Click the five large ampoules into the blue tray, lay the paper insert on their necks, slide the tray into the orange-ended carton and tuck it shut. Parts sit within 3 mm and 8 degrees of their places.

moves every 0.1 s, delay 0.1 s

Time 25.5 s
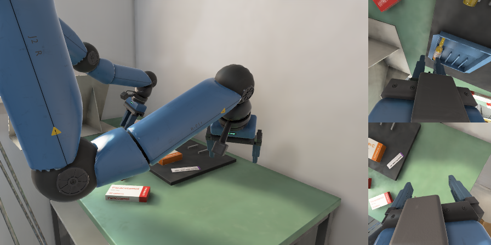C516 R535574410515584552596500473094e460551343 L440596537456589495561526425025e422519478

L511491506503502491500
L519491509506502483500
L527495513510503476500
L532498516512504471500
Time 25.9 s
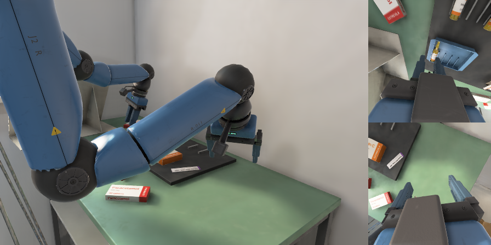C516 R535574409515584552596500473094e460551343 L448592541478597506564519425025e416528472

L534499518514505468500
L535498518514505467500
L534497516514504468500
L531495515514503471500
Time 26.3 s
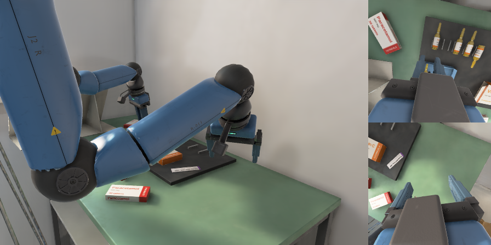C516 R535574409515584552596500473094e460551343 L461591548520595525564507423025e409535466

L523496511511503478500
L514497508507502485500
L507498504503501492500
L502500501
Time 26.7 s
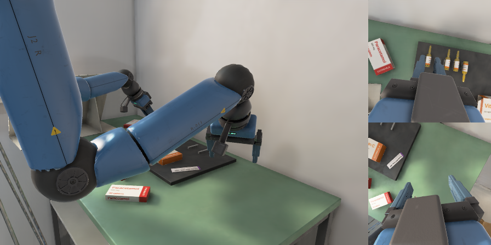C516 R535574409515584552596500473094e460551343 L470590553546581537562500422025e404539461

hold
L500500500
hold
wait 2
L501504500
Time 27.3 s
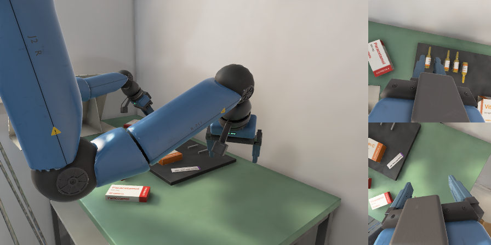C516 R535574409515584552596500473094e460551343 L470590553547580537562500422025e404539461

L503510501
L504515503501500500500
L504518504
L504518503
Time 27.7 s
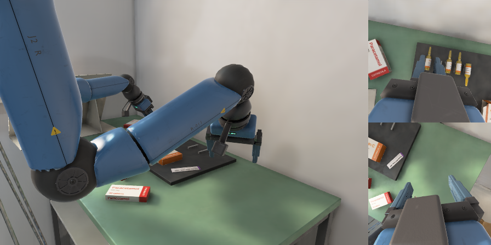C516 R535574409515584552596500473094e460551343 L471595554547580538562500422025e405538463

L503515502
L502509501
L501505501
hold
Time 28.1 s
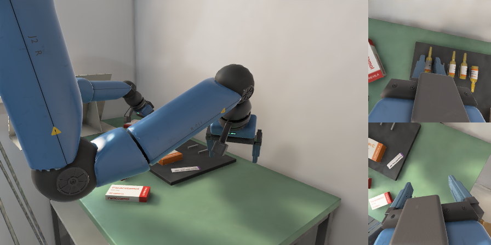C516 R535574410515584552596500473094e460551343 L473600555547580538562500422025e406536465

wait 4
L499500500
hold
hold
hold
L500499500500500500488
hold
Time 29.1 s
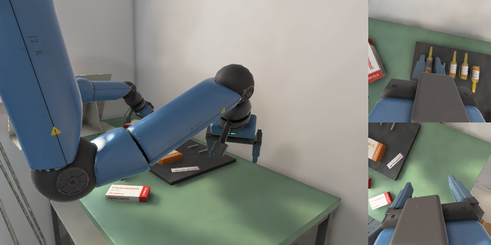C516 R535574409515584552596500473094e460551343 L472601555547580538562500422025e406536465

hold
hold
hold
hold
L499497499
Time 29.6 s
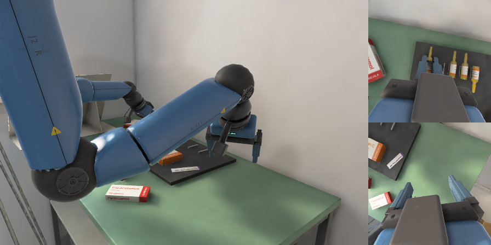C516 R535574409515584552596500473094e460551343 L472601555547580538562500422015e406536465

L498492498
L495485495
L490478491502500501500
L481479484505500503500
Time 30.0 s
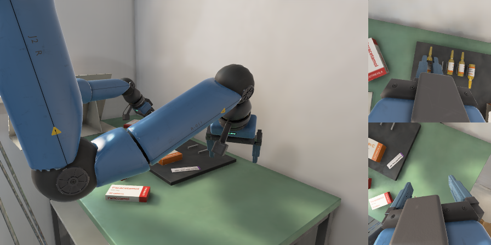C516 R535574410515584552596500473094e460551343 L471596554547580538562501422015e405538463

L471485475509500506500
L465493468511500508500
L462501466511499509500
L467505472509499507500
